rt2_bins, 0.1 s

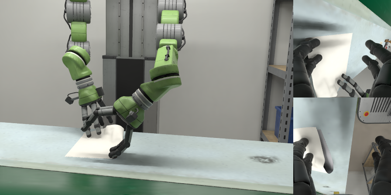R 358 -15 18, 1 34 -94, -100 0 -1, 126, tips 18 -74 146, 18 74 146, -18 74 147, -18 -74 147. L 575 55 49, 14 -70 -70, 14 -69 71, 89, tips 18 53 147, 18 -52 147, -18 -52 147, -18 53 146. Camera 1370 310 332, -97 -15 -19, -16 99 2

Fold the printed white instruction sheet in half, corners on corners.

0 128 128 128 128 128 128 0 128 128 128 128 128 128 128 128 128 128 128 128 128 128 129 128 128 128 71 128 128 128 128 128 128 128 128 128 128 128 128
